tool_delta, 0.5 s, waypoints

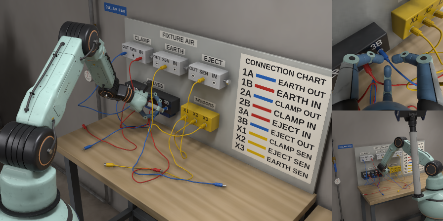R -19 746 1446, 82 53 22, -12 54 -83, 20, tips 0 -18 133, 16 9 132, -15 9 132. Base. Camera 880, 0 46 89, 100 0 0

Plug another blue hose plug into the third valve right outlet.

R499512452499497497503t500500500i500500500m497502501 B500500500
